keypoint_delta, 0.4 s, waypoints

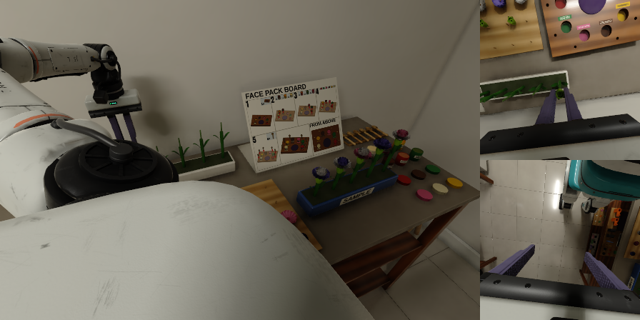R 305 230 -149, 0 100 0, -36 0 93, 128. L -341 421 591, 0 100 -1, -93 0 -37, 21. Base. Head 69 39. Camera 603, 0 63 78, 100 0 0

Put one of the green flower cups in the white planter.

L501504500519500508481500493
